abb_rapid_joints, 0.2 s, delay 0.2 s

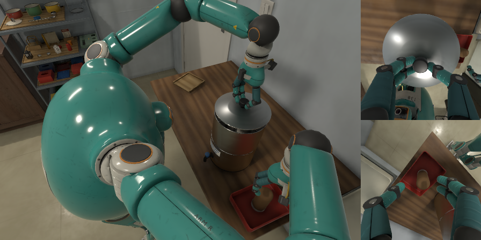R joints 92 96 -78 121 102 -81 -88, 379 -344 186, 0 0 -100, -68 73 0, 66, tips 0 -42 145, 12 41 147, -12 41 147. L joints 128 27 -82 77 -63 90 -13, 426 -84 313, 1 1 -100, 0 -100 -1, 22, tips 0 20 145, 12 -19 147, -12 -18 146. Torso joints 468. Base. Camera 56 -470 770, 24 63 -74, 93 -38 -3
T_ROB_R: MoveAbsJ [92.2,96.3,-78.3,121.2,101.8,-81.3,-88.2], vmax, fine, tool0;
T_ROB_R: g_MoveTo 65.9;
T_ROB_R: Set_thumb [0.0,-42.0,145.3];
T_ROB_R: Set_index [11.5,40.7,146.5];
T_ROB_R: Set_middle [-11.5,41.3,146.7];
T_ROB_L: MoveAbsJ [127.7,26.9,-82.5,77.2,-63.2,90.4,-13.3], vmax, fine, tool0;
T_ROB_L: g_MoveTo 21.5;
T_ROB_L: Set_thumb [0.0,20.4,144.9];
T_ROB_L: Set_index [11.5,-18.8,147.0];
T_ROB_L: Set_middle [-11.5,-17.5,146.5];
Set_torso [468.2];
Set_base [0.0,0.0,0.0];

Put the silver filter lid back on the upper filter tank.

T_ROB_R: g_MoveTo 66.0;
T_ROB_R: Set_thumb [0.0,-42.3,145.3];
T_ROB_R: Set_index [11.5,41.1,146.5];
T_ROB_R: Set_middle [-11.5,41.5,146.8];
T_ROB_L: MoveAbsJ [127.4,26.6,-83.1,78.1,-64.1,89.7,-12.6], vmax, fine, tool0;
T_ROB_L: g_MoveTo 6.6;
T_ROB_L: Set_thumb [0.0,-0.2,136.1];
T_ROB_L: Set_index [11.5,-0.9,140.6];
T_ROB_L: Set_middle [-11.5,-1.9,140.6];
Set_base [-0.1,0.0,0.0];
